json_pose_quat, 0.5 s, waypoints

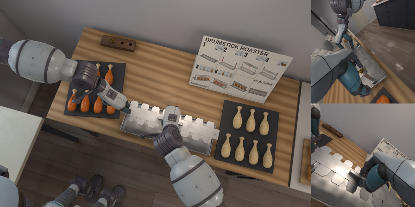R 573 -291 178, 4 -3 -100, 99 13 4, 6, tips 21 45 152, 33 71 154, 10 71 154. L 535 -50 185, 0 0 -100, 0 100 0, 49, tips 21 -10 154, 22 -105 154, 9 -54 93. Base. Camera 345 -316 1216, 26 11 -96, 40 -92 0
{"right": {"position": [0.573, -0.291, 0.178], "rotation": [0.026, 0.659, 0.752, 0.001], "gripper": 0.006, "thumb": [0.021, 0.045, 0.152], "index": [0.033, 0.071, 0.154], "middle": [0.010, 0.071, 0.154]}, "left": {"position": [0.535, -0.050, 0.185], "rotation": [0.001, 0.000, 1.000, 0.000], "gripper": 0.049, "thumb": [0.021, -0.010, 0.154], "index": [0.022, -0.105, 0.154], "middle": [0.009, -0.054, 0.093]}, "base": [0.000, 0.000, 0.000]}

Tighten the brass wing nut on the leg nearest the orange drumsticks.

{"right": {"position": [0.573, -0.292, 0.163], "rotation": [0.025, 0.659, 0.752, -0.001], "gripper": 0.000, "thumb": [0.024, 0.068, 0.143], "index": [0.031, 0.060, 0.150], "middle": [0.008, 0.058, 0.148]}, "left": {"position": [0.535, -0.016, 0.183], "rotation": [-0.001, -0.012, 1.000, -0.002], "thumb": [0.021, -0.010, 0.153], "index": [0.021, -0.105, 0.155]}}
